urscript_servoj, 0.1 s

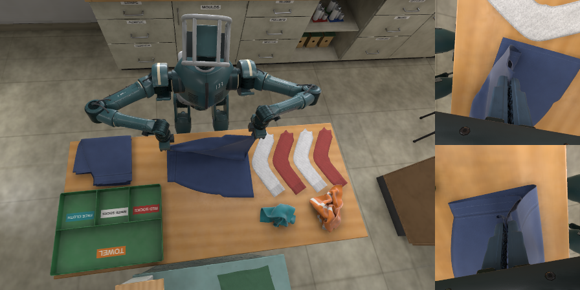R joints 99 62 -89 133 -81 94 -19, 326 -217 171, -1 0 -100, -100 0 1, 4. L joints 112 58 -86 124 -68 102 -22, 341 219 260, 0 0 -100, 100 0 0, 3. Torso joints 356. Base. Camera 806 -107 1323, -37 12 -92, 12 99 8
servoj([1.7265, 1.0837, -1.5529, 2.3153, -1.4053, 1.6349, -0.3306]) # right
rq_move(245) # right
servoj([1.9570, 1.0188, -1.5089, 2.1645, -1.1815, 1.7777, -0.3785]) # left
rq_move(248) # left
set_torso([0.356])
set_base([0.000, 0.000, 0.0000])

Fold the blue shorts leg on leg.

servoj([1.6892, 1.0521, -1.5763, 2.2439, -1.4270, 1.6280, -0.3725]) # right
rq_move(255) # right
servoj([1.8879, 0.9884, -1.5441, 2.1007, -1.2531, 1.7412, -0.4285]) # left
rq_move(242) # left
